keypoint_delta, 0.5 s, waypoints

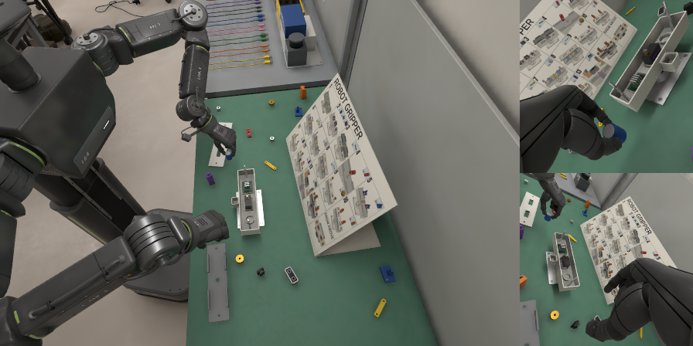R -147 620 254, 0 100 0, 67 0 74, 29, tips 12 11 105, 12 68 105, 5 37 62, -8 34 56, -18 33 50. L -161 795 620, 1 100 0, -95 1 30, 9, tips 13 -25 105, 13 -54 106, 5 -38 54, -8 -35 48, -18 -34 44. Base. Camera 912, -5 83 56, 100 7 0

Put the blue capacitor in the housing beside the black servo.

R500500499497500497503500504t500500500i500500500m500500499r500501500l500500500 L553485312509500504486500496t501491497i502509497m500500500r500501501l500500500 B500500500
